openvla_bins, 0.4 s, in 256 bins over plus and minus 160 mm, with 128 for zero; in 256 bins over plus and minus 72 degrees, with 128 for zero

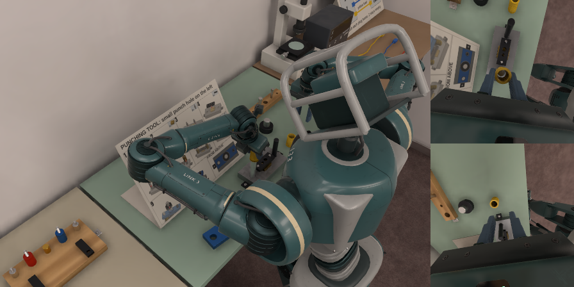R 300 -96 1369, -1 71 71, 75 47 -47, 31. L 124 28 1274, 24 45 86, 74 49 -46, 30. Base. Camera 1066, 1 -70 -71

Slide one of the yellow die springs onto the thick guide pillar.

128 128 128 128 128 128 72 128 131 132 128 128 128 1 128 128 128
